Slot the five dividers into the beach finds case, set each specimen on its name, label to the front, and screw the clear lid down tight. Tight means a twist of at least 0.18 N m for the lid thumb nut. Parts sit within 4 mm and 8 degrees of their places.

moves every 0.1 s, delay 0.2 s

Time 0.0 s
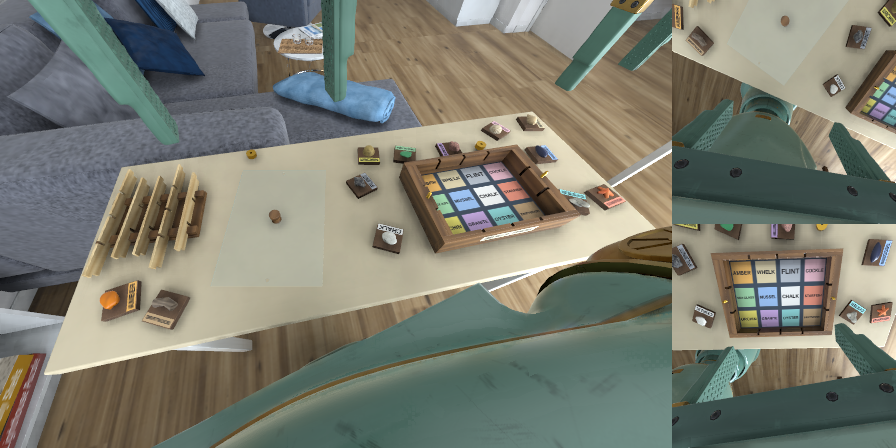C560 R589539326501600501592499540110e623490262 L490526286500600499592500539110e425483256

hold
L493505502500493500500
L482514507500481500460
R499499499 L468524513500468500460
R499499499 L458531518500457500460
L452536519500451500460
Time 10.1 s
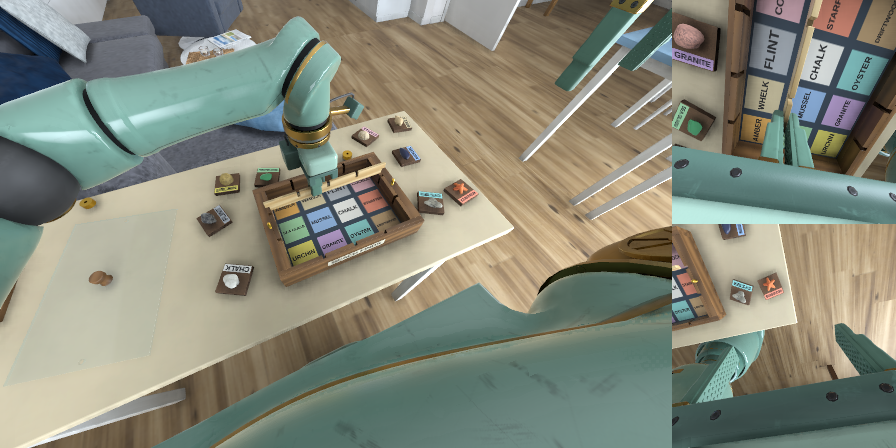C560 R589539326501600501592499540110e623490262 L495591318500600500540500408004e432537280

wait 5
L501501502501500498500
L501502504502500496500
L500504503
L500505501
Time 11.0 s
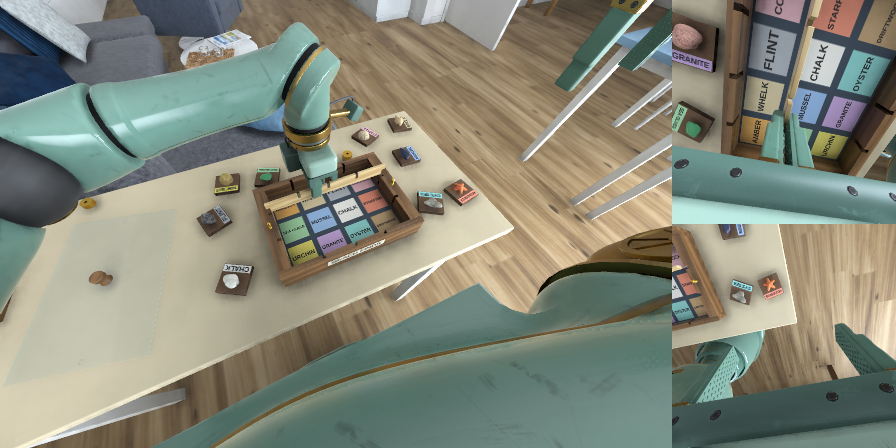C560 R589539326501600501592499540110e623490262 L495591319501600500540500408004e431538280

L498504499
L496503497
L496503498499500502500
L499505499498500503500
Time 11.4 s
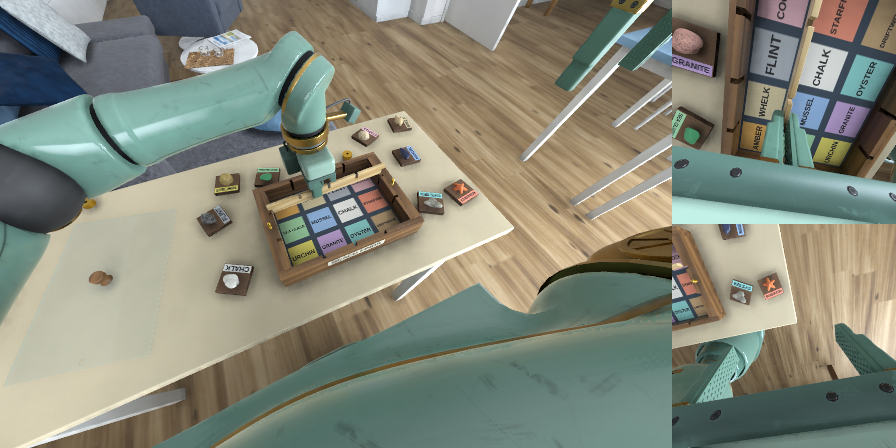C560 R589539326501600501592499540110e623490262 L494593319503600501540500408004e430540279

L500507499499500503500
L501508499
L501505498
L501502497
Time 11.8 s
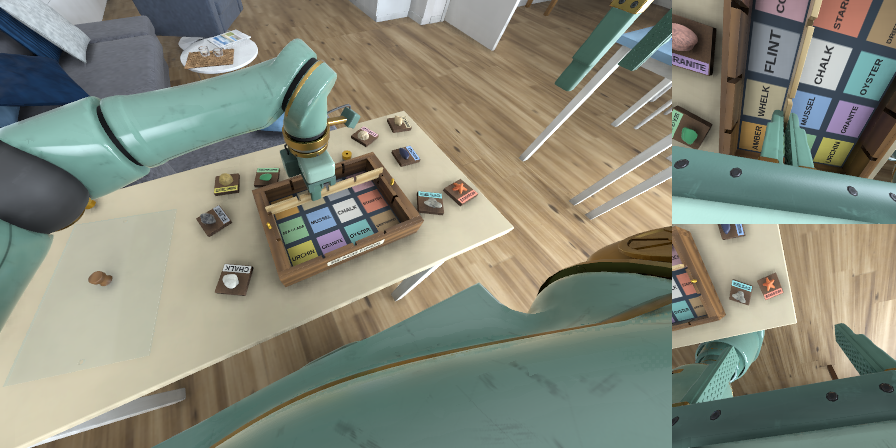C560 R589539326501600501592499540110e623490262 L494595319500600500540500408004e432540280

L502501497
L502502496
L502502496
L501501496
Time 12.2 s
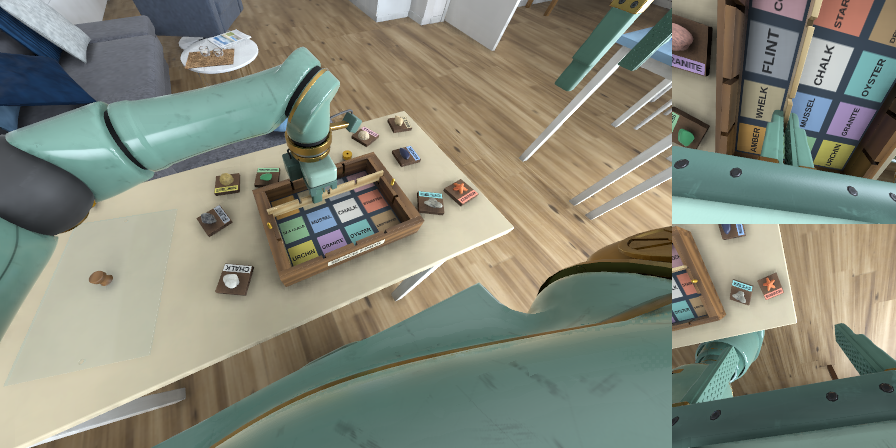C560 R589539326501600501592499540110e623490262 L495596318500600500540500408004e432540280

L501501497
L500501498
L500501500
L500501501
